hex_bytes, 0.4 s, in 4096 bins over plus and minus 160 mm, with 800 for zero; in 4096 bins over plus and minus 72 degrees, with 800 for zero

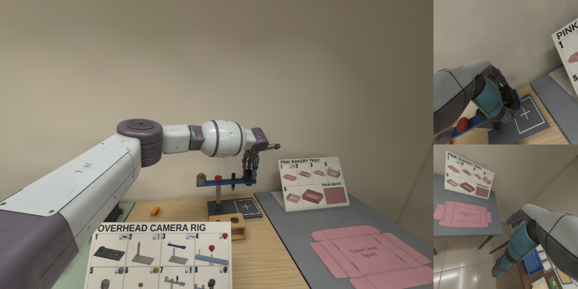R 754 205 98, 0 100 0, 41 0 91, 119, tips 21 -13 152, 30 130 154, 6 130 155. L 186 390 732, 3 100 1, 12 1 -99, 71, tips 21 -12 153, 30 -103 155, 5 -104 154. Base. Head 25 17. Camera 1450, 0 30 95, 100 0 0

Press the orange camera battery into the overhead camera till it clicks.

8008008008008008000008008008008008008008008008007457F754F8078017A474F8007BD8007FB8437F47FC84A801800800800800800
